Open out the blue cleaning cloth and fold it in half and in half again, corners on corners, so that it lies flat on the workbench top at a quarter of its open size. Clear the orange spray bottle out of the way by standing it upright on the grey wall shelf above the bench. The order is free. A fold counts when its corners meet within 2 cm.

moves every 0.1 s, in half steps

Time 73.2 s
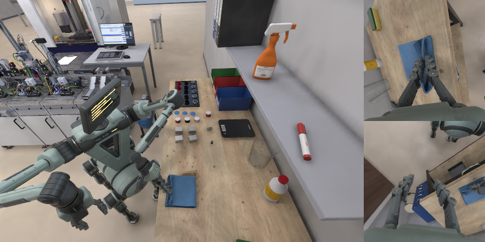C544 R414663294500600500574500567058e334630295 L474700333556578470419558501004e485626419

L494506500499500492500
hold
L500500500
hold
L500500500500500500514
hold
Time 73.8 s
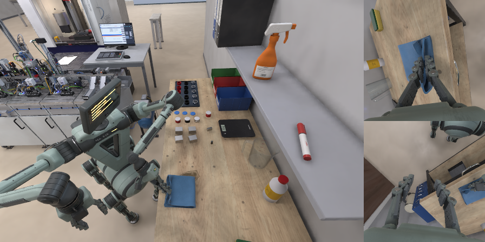C544 R414663294500600500574500567058e334630295 L474700333558576470421561501004e484625417

hold
hold
hold
hold
L498500501500500500503
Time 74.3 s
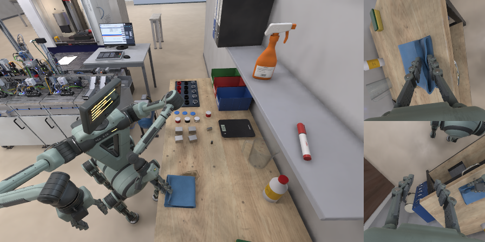C544 R414663294500600500574500567058e334630295 L474700333558576470421561501018e484625417

L483496499
L466490501501498504516
L461472502503498509500
L467454509506498517530
L479442513506498525500
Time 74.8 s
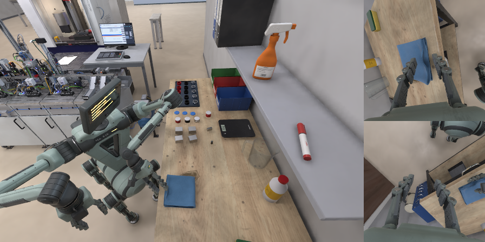C544 R414663294500600500574500567058e334630295 L465693334551582473415553501050e482623417

L492436513508498529534
L505434515508498531500e514496544
L518434515507496534533e517502545
L528436516506496536500e520510540
L535438518506496536524
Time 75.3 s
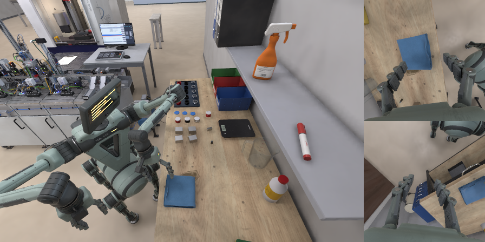C544 R414663294500600500574499567058e334631295 L469674339522595480403523501103e487623428

L532450515505496528500
L524464509504496520500
L512480504504498511500
hold
hold
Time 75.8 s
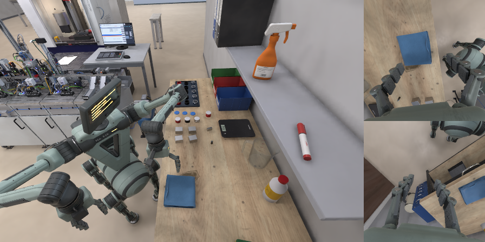C544 R414663294500600500574500567058e334630295 L474667341509598483400509500109e489625432

hold
hold
hold
hold
hold
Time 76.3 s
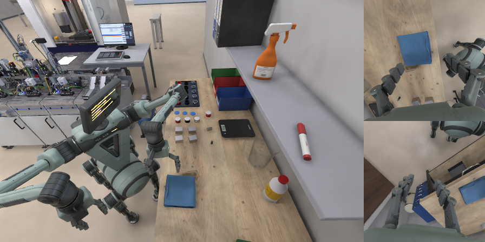C544 R414663294500600500574500567058e334630295 L473667341510598483400510500109e489625431

hold
hold
hold
hold
hold
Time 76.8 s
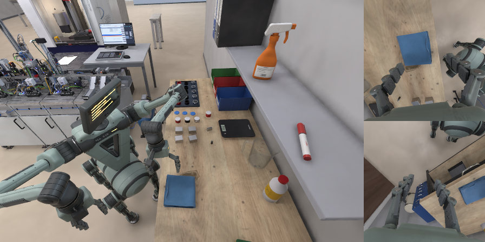C544 R414663294500600500574500567058e334630295 L473667341510598483400510500109e489625431

done
